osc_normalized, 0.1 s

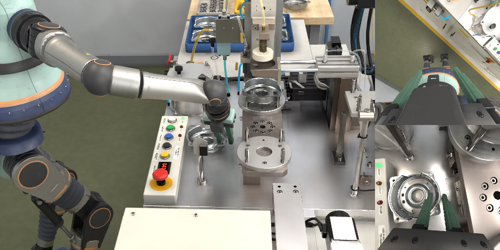R 352 -627 31, 35 21 -91, 53 -85 1, 24. L 282 -39 382, 0 0 -100, 0 -100 0, 80. Camera -500 -1557 926, 51 66 -55, 77 -64 -5

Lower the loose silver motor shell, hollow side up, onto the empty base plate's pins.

[0.000, 0.000, 0.000, 0.000, 0.000, 0.000, 1.00, 0.000, 0.000, 0.000, 0.000, 0.000, 0.000, -1.00]
